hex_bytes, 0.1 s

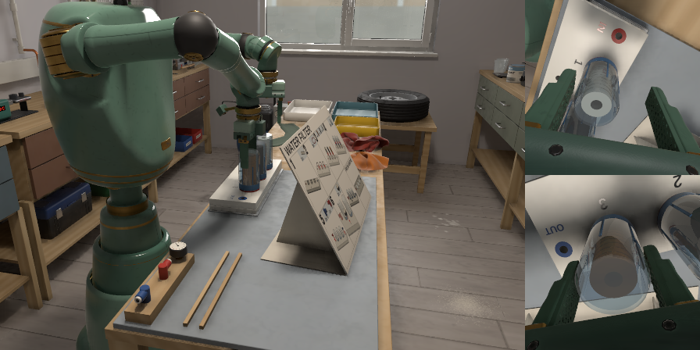R -39 401 1159, 0 100 0, 28 0 96, 58. L 13 339 1378, 0 100 0, 100 0 -1, 67. Base. Camera 539, 0 36 93, 100 0 0

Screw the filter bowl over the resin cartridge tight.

8008008007FE800A55873800800800800800800630800800800
